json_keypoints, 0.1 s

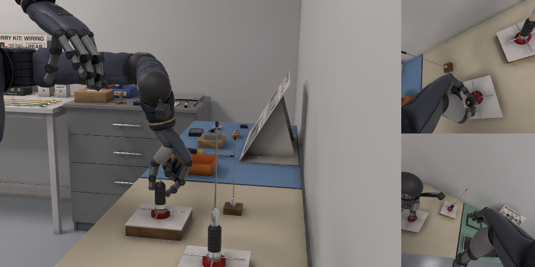R 508 -60 348, 0 0 -100, 100 0 0, 96, tips 15 -12 123, 21 106 124, 4 106 125, -13 107 122, -28 104 102. L 565 142 92, -34 -25 -91, -72 -56 42, 12, tips 15 -27 124, 16 -64 125, 7 -44 68, -10 -40 60, -21 -39 55. Camera 1081 -710 450, -43 87 -23, 89 45 1
{"right": {"points": [508.6, -59.9, 468.0, 450.5, -60.0, 348.0, 566.5, -60.0, 347.9], "thumb": [15.0, -11.9, 123.1], "index": [21.1, 105.6, 124.2], "middle": [3.9, 106.2, 125.3], "ring": [-12.5, 106.7, 121.6], "little": [-28.2, 104.4, 102.2]}, "left": {"points": [605.5, 172.2, 200.5, 553.4, 133.0, 98.5, 576.2, 150.7, 85.0], "thumb": [15.1, -27.3, 124.3], "index": [16.0, -64.2, 125.4], "middle": [6.8, -44.0, 68.1], "ring": [-9.6, -40.3, 60.3], "little": [-21.0, -39.3, 54.6]}}

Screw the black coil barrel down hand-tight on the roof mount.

{"right": {"points": [509.0, -60.6, 468.6, 450.9, -60.5, 348.7, 566.9, -60.6, 348.6]}, "left": {"points": [617.1, 147.4, 200.1, 557.4, 137.8, 95.9, 575.4, 140.7, 87.3], "thumb": [17.0, -45.0, 119.4], "index": [18.2, -48.2, 120.5], "middle": [6.8, -44.0, 66.0], "ring": [-9.6, -41.3, 57.3], "little": [-20.8, -39.6, 53.1]}}
